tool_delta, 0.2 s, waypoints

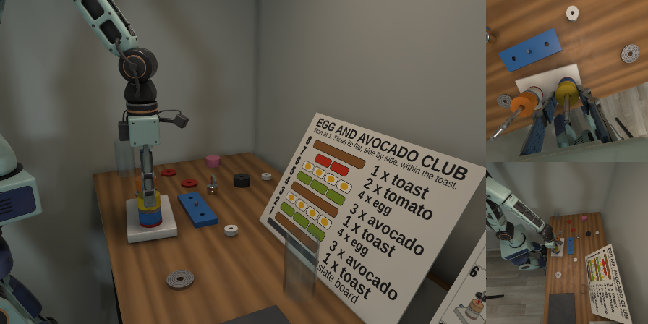R -213 348 762, -1 100 0, 29 0 -96, 49. Base. Camera 452, 0 34 94, 100 -1 0

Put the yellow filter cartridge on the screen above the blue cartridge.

R500500500500500500518 B500500500
